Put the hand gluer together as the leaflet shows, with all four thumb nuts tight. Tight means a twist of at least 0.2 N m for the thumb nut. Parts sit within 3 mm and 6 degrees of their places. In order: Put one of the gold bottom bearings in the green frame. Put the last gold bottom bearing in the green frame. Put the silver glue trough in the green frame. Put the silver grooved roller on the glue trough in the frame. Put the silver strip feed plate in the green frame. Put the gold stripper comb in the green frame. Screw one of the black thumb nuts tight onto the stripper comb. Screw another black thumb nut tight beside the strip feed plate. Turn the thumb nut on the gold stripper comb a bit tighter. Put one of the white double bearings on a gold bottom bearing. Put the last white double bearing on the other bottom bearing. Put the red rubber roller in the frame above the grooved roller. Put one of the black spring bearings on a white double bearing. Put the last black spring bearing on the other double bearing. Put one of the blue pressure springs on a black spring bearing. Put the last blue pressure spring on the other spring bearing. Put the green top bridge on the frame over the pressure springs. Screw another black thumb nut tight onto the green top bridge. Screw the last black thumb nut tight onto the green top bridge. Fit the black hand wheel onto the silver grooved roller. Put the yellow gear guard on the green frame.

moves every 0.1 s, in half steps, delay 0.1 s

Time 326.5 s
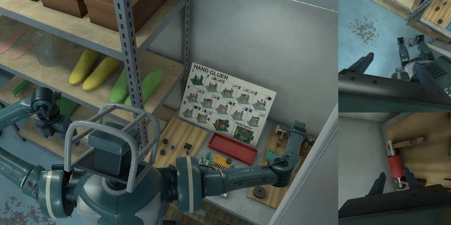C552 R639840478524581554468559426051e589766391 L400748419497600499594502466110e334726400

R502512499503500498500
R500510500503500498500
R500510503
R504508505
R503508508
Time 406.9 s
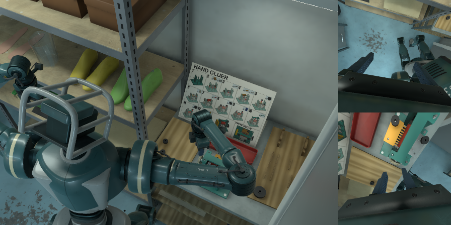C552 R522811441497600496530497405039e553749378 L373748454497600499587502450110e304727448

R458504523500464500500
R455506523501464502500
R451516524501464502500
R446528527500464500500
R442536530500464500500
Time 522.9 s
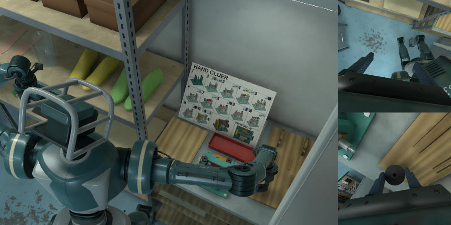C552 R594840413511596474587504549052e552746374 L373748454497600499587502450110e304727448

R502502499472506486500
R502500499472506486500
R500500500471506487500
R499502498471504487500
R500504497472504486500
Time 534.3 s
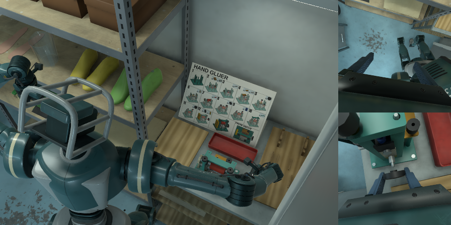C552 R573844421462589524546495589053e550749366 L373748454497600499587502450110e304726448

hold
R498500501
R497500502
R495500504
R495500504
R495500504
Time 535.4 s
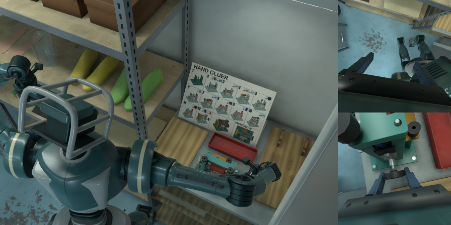C552 R571844422462589524546495589053e550748366 L373748454497600499587502450110e304726448

R496500501
R494500502
R494500502
R497500502
R497500502
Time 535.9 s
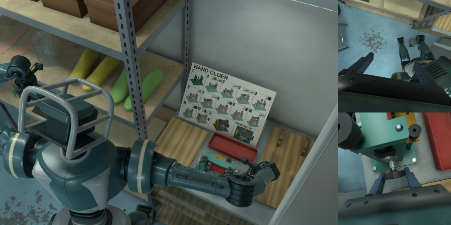C552 R570844422462589524546495589053e550748366 L373748454497600499587502450110e304726448

R495500504
R495500504
hold
R497500502
hold
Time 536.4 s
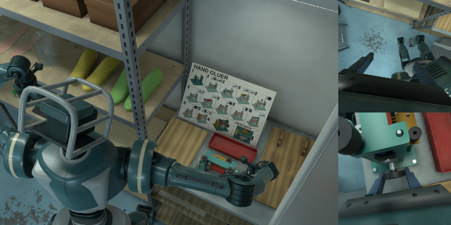C552 R569844423462589524546495589053e550748366 L373748454497600499587502450110e304726448

R496498501
R496498501
R496500501
hold
hold
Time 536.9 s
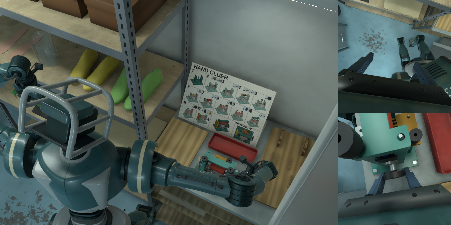C552 R568844423463589524546495589053e550748365 L373748454497600499587502450110e304726448

hold
R498500501
R497500502
hold
R497500502
hold
R495498504
hold
R494498505
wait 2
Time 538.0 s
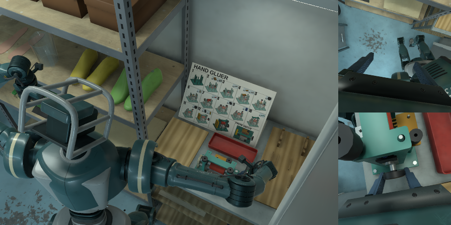C552 R568844424463590524546495589053e550747365 L373748454497600499587502450110e304726448

R494498505501498502500
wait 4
R495498504
R497498502
R498498501
R500498500
hold
R502498499
R503498498
R505498496
R505498496
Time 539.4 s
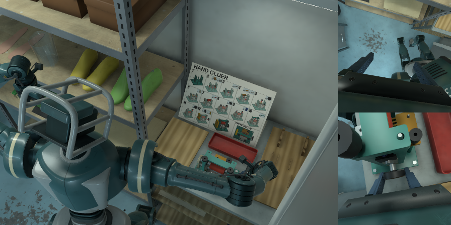C552 R569844423462589524546495589053e550748366 L373748454497600499587502450110e304726448

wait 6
R500498500
R498498501
R497498502
R495498504
R495498504
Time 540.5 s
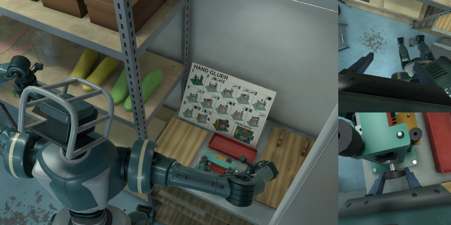C552 R569844424462589524546495589053e550748366 L373748454497600499587502450110e304726448

R497500502
hold
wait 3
R500500500500500500518
R502500499
hold
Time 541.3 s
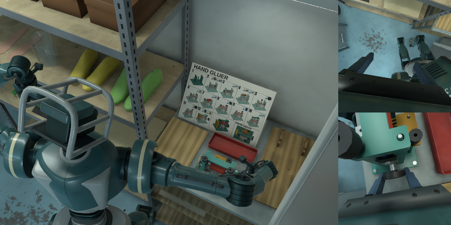C552 R569844424462589524545495589062e550748366 L373748454497600499587502450110e304726448

hold
hold
hold
R503490498
R508480494
R516470491
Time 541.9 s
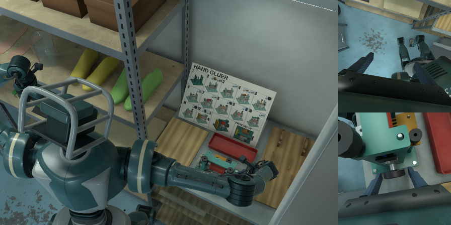C552 R569842423462589524545495589071e549747365 L373748454497600499587502450110e304726448

R520464490
R517466493
R511476495e495500489
R506488495
hold
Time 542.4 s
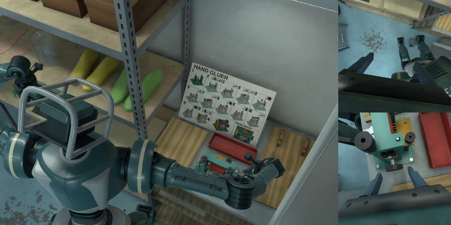C552 R573835421462589524546495589071e548746362 L373749454497600499587502450110e304727448

hold
hold
hold
hold
R506496501499494496500
R511492502497486492503
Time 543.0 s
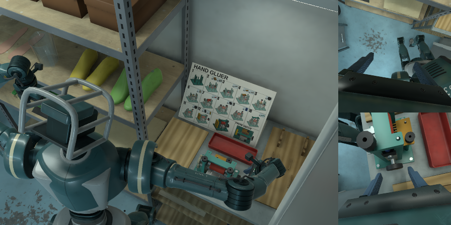C552 R574834421463590523544495590071e548746362 L373748454497600499587502450110e304727448

R516488505496476488500
R522484506497470485504
R524484505497468482500
R525484507496466481500
R525482507496466481500
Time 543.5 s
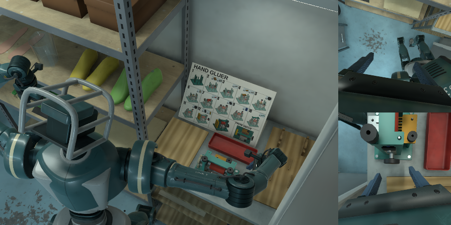C552 R579830423472595511517493598076e549746365 L373748454497600499587502450110e304727448

R525482507497466482505
R525484507498468484500
R523486508498466484500
R520490510501464487500
R517494513501464492503
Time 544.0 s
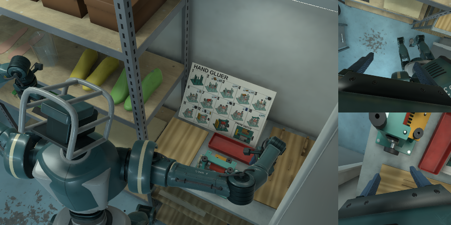C552 R584825426484599503483495598081e550746367 L373748454497600499587502450110e304727448

R515496514502464493500
R515494514505464494500
R514494512505464494500
R513494515505462494504
R513494515504462492500
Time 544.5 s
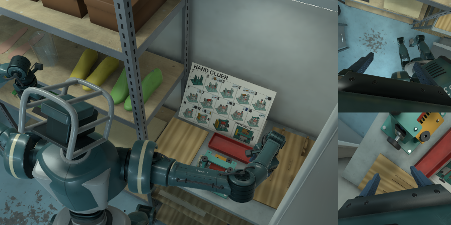C552 R587824430489599502450493586088e551747370 L373748454497600499587502450110e304727448

R515494514504464492500
R515494514504464492500
R515494517505464494504
R515494517504464495500e504512505
R515494514504464495500
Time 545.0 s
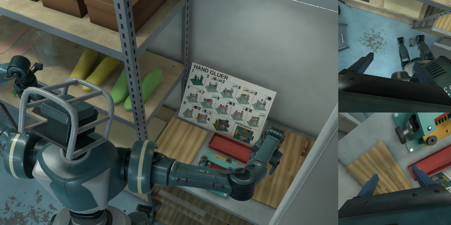C552 R589822434495600503423494564092e552749372 L373748454497600499587502450110e304726448

R515494514504462492500
R515496514504462492500
R513494515499464496500
R517496513494464499505
R515500511493464500500
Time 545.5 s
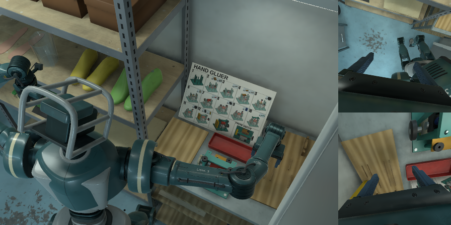C552 R593821437498600502406497533095e553751375 L373748454497600499587502450110e304726448

R517500510493464500500
R519498509493464500497
R519498509493462500500
R520498510493462500500
R520498510493464500500
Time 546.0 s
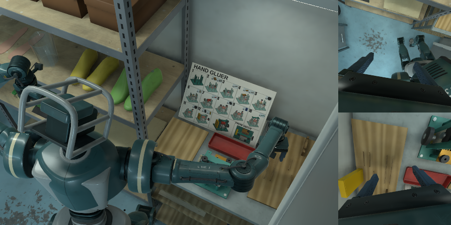C552 R597820439498600495400498498094e554754383 L373748454497600499587502450110e304726448

R518498511493464500500
R518498511492462499500
R520498507492462499500
R522496503493464498500
R523496501492464496500
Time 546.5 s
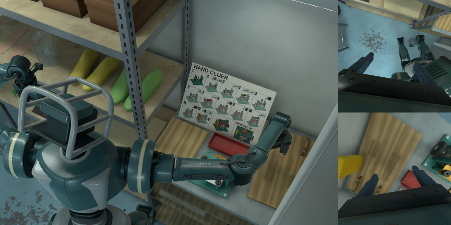C552 R603820439503599487408497461094e554757390 L373748454497600499587502450110e304726448

R523496498491464494500
R525498497491464491500
R525498497491464491500
R525496497491464494500
R526496498491464494500
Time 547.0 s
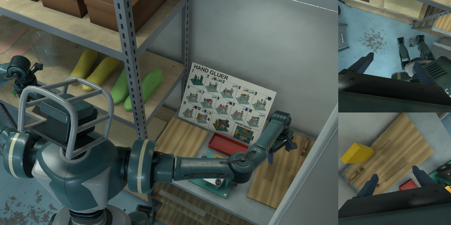C552 R609819438513597482424498435094e554758392 L373748454497600499587502450110e304726448

R526496498492464493500
R523498498492466493500
R519498499494472495500
R513498501495478496500
R508498501
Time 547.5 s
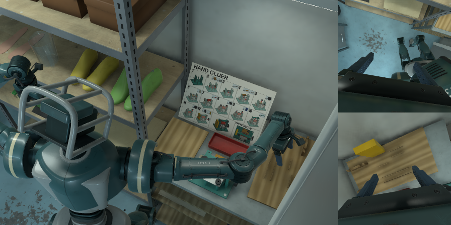C552 R615818437523595481446496416094e554758391 L373748454497600499587502450110e304726448

hold
R500500500
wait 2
B498496502
B495490505
B492483508
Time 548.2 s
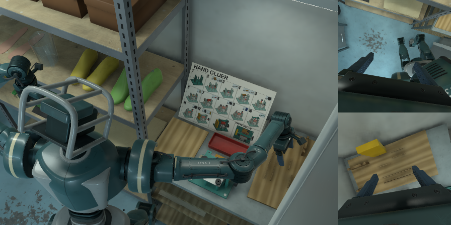C552 R615818437524595481447496415094e556758391 L373749454497600499587502451110e305726446

B489478511
B486473514
B485469516
B484466517
B484466517
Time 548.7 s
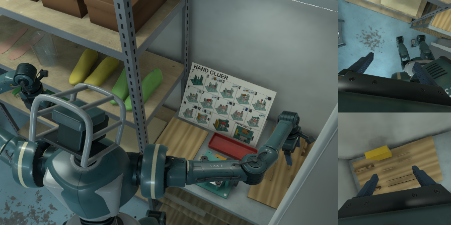C552 R626818438525595482451496413094e570758389 L383748442497600499589502455110e316726431

B484467516
B485470515
B487474513
B490479511
B493485508
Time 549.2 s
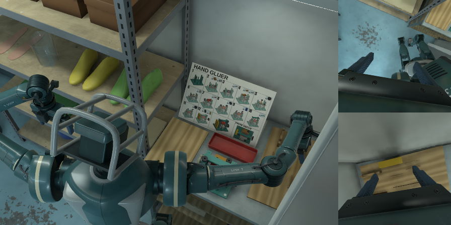C552 R638818439526595484456496410094e584758388 L396748430497600499592502460110e328726416

B496491504
hold
hold
hold
hold
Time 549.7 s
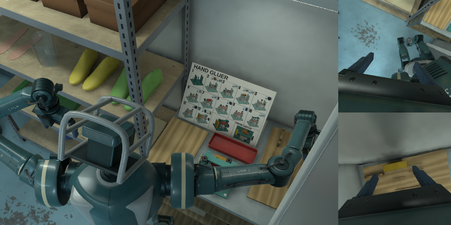C552 R640818440526595484457496410094e586758388 L398748428497600499592502461110e330726414

hold
hold
hold
R500502500
R503506498
R503508498
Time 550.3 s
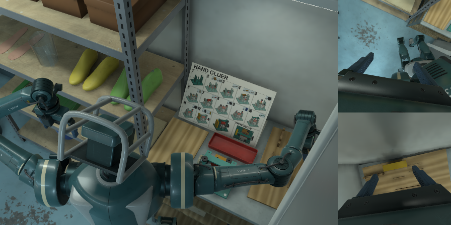C552 R641819440526595484457496410094e586758388 L398748428497600499592502461110e330726414

R505510496
R505510496
R505510496
R505508496
R505508496499500498500
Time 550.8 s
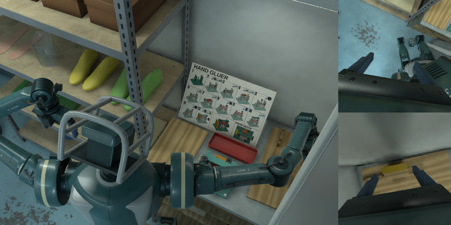C552 R642821439526595484457496410094e586758388 L398748428497600499592502461110e330726414

R506510498
R504512499
R503510498
R503510498
R503510498
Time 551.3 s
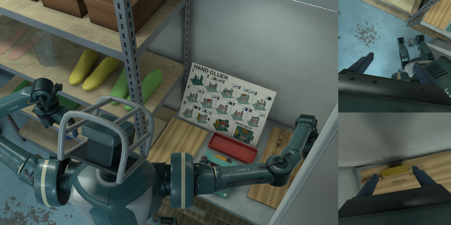C552 R643824438526595483457496410094e586759389 L398748428497600499592502461110e330726414

R504512499
R504510499
R503510498
R503510498
R503512498
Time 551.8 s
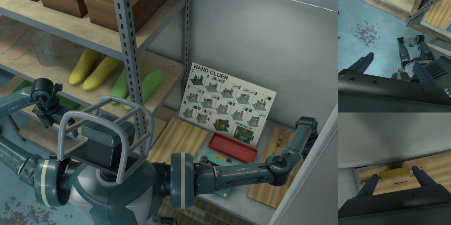C552 R644827438526595483457496410094e585760390 L398748428497600499592502461110e330726414

R503512498
R503510498
R502510499
R502510499
hold
